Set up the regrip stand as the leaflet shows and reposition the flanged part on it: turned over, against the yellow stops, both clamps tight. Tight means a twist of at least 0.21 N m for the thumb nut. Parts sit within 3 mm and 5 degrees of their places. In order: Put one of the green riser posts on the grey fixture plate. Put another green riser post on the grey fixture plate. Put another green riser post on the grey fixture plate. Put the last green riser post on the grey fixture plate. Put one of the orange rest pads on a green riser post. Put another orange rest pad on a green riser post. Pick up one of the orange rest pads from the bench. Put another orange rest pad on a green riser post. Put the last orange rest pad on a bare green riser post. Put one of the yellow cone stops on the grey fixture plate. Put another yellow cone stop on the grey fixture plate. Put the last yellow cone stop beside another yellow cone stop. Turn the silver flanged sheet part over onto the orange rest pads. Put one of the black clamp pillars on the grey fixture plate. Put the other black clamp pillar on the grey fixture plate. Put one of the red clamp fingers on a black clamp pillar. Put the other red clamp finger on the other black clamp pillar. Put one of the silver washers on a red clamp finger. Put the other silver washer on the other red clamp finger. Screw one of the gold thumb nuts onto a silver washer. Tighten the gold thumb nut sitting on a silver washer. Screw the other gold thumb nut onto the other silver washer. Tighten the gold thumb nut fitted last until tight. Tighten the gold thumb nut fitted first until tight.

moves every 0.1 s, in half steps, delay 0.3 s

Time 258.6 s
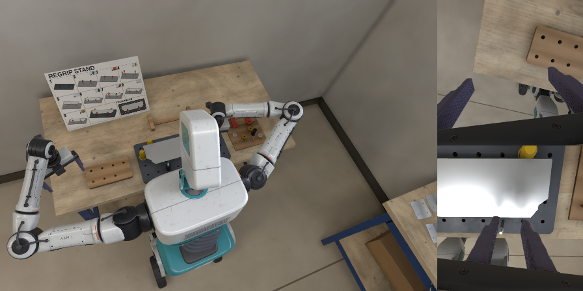C560 R538810426499600498597501523038e613734422 L389795363500600500571500570128e385760295

R576500543
R578500545
R578498545
R578498543503500499500
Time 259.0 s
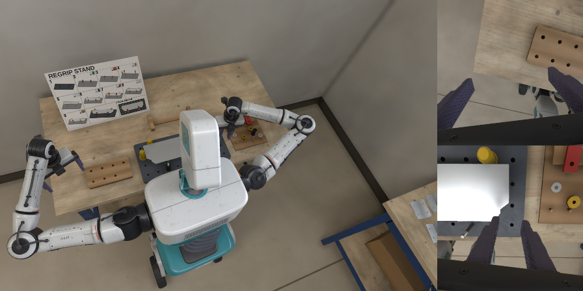C560 R555811435499600498597501523038e627743413 L389795363500600500571500570128e385760295

R576500543
R574500544
R572500543
R574500544
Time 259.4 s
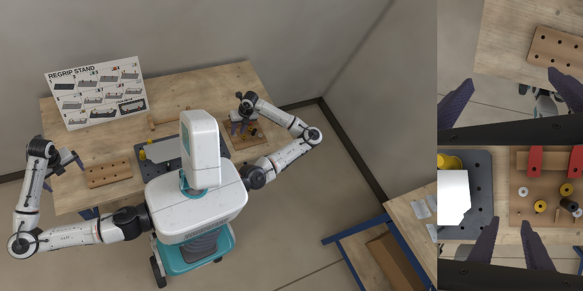C560 R572810444499600499597501523038e635750404 L389795363500600500571500570128e385760295

R573504541503502499500
R562516536
R548530527
R528548516
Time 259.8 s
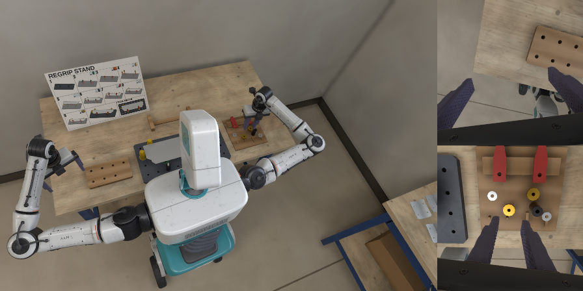C560 R589811453499600499597501523038e639754399 L389795363500600500571500570128e385760295

R511558506
R502550501
R500536500
R500528500
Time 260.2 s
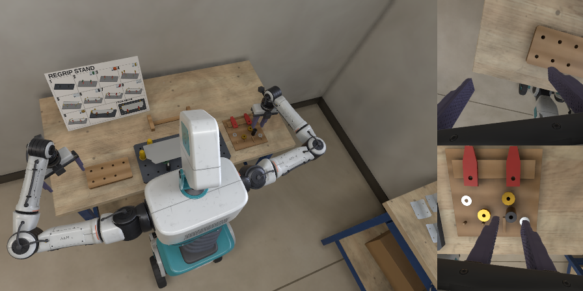C560 R599817459499600500598501522038e640755396 L389795363500600500571500570128e385760295

R500524500
R500522500
R500518500
R500512500
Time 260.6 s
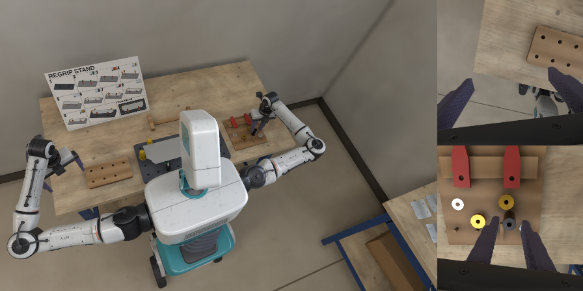C560 R600826459499600500598501522038e640756396 L389795363500600500571500570128e385760295

R500508500
hold
hold
hold
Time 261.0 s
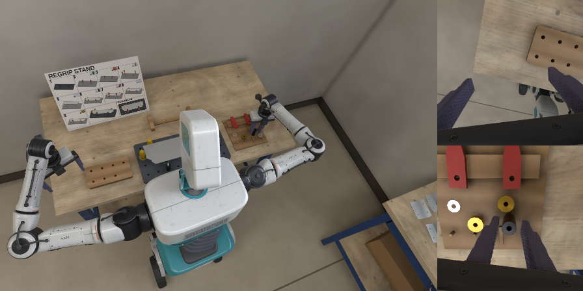C560 R600830459499600500598501522038e640756396 L389795363500600500571500570128e385760295

R498500499500500500462
hold
R500500500
hold
hold
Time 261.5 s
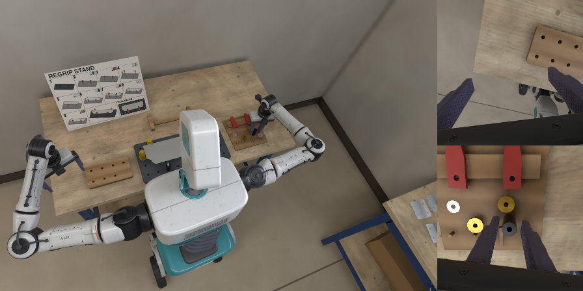C560 R599830459499600500598501522038e640756396 L389795363500600500571500570128e385760295

hold
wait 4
R500494500
R500484500
R500468500
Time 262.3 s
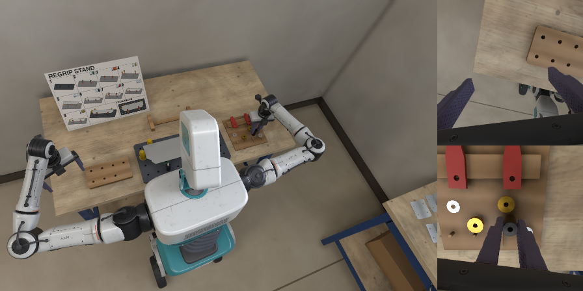C560 R600830459499600500598501522023e640756396 L389795363500600500571500570128e385760295

R500454500
R499434502
R497420503
R494420500
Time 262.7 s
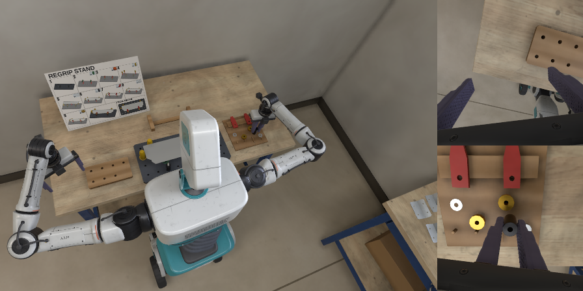C560 R600826459499600500598501522023e640756396 L389795363500600500571500570128e385760295

R489428494
R478442484
R462460475
R445476462
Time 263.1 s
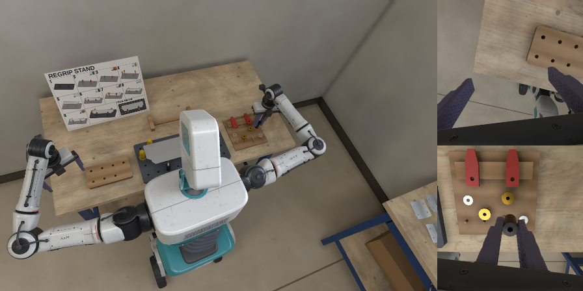C560 R599809459499600500598501522023e640755397 L389795363500600500571500570128e385760295

R435488455
R430494451
R430498451e489482515 Le498500499
R428502450
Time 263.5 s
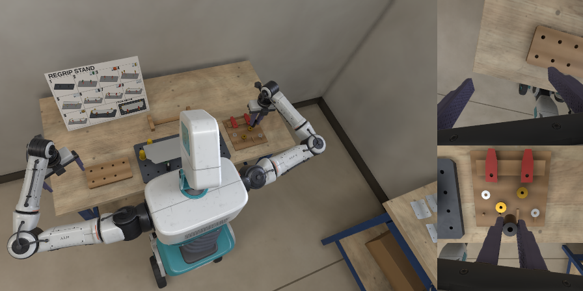C560 R589802453500600501598500522023e639753399 L389795363500600500571500570128e385760295

R428502450
R428502450
R428500450e473470529
R430498451
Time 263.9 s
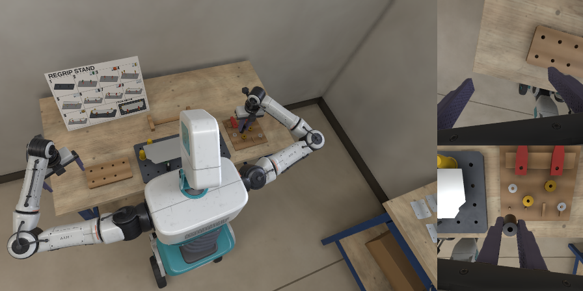C560 R576801444500600501598500522023e636750402 L389795363500600500571500570128e385760295

R432496452
R432500452
R429502453
R427500452
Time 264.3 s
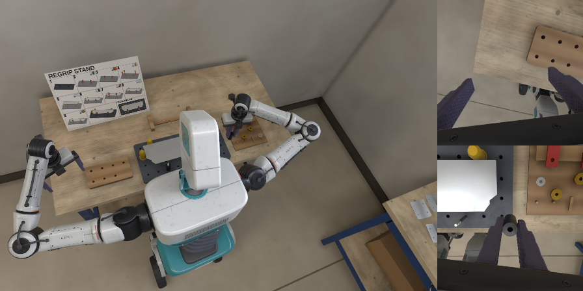C560 R558801432500600501598500522023e631744409 L389795363500600500571500570128e385761296

R429500453e437458536
R439504461
R451512471
R472522484
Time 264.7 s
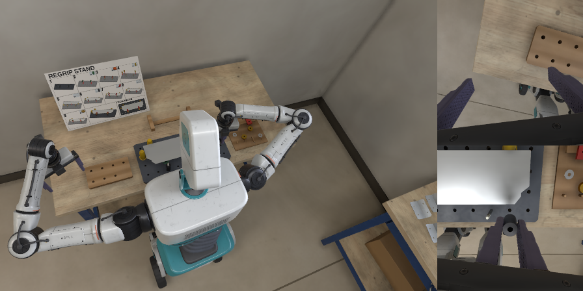C560 R543802421500600500598500522023e620736418 L389795363500600500571500570128e385761296

R491526495
R501522498
R500514500
R497510501
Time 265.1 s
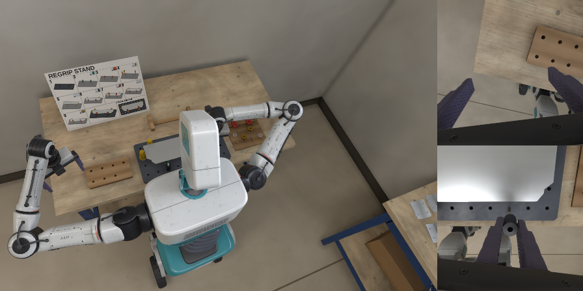C560 R534805416500600500598500522023e609731424 L389795363500600500571500570128e385761296

hold
R500502500
hold
hold
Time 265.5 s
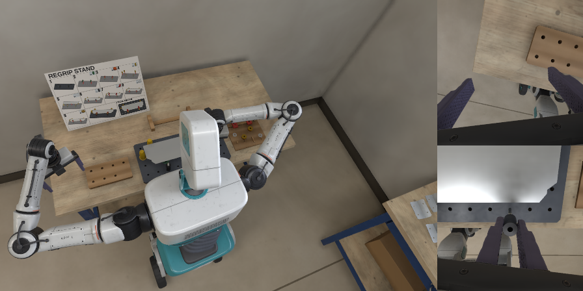C560 R534809416499600500598501522023e609733424 L389795363500600500571500570128e385761296

hold
R500500500
R500506500
R500508500
R500506500
R499506502
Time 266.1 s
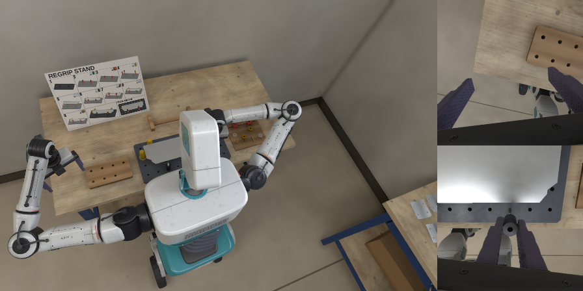C560 R534809416499600500598501522023e609733424 L389795363500600500571500570128e385761296

R499508502
R498510499
R499512497
R500512500
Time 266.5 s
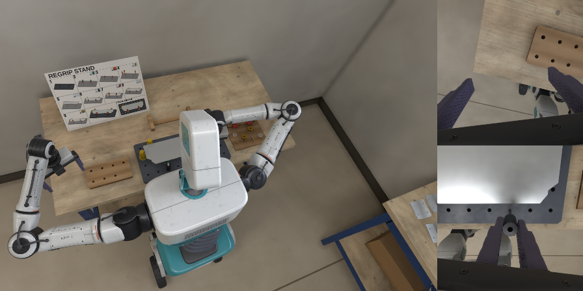C560 R534811416499600500598501522023e608734425 L389795363500600500571500570128e385761296

R502510501e500498500
R502510501
R500510500
R498510499
